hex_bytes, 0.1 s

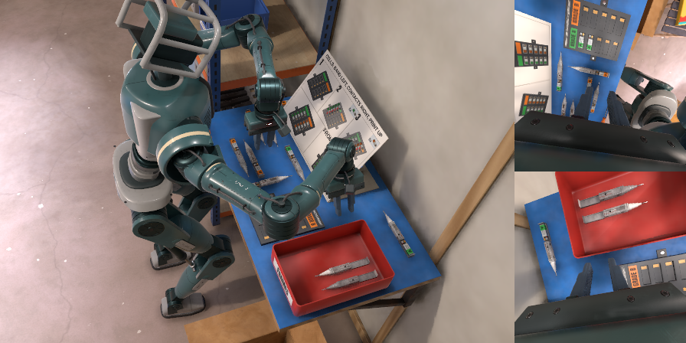R 331 1257 856, 19 93 -30, -94 8 -34, 30. L 84 1136 994, 0 100 0, -94 0 -34, 27. Base. Camera 1378, 5 79 62, 100 -6 0

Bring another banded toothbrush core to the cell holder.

8DC7DA85B82C8637F9BB5800800800800800800C00800800800
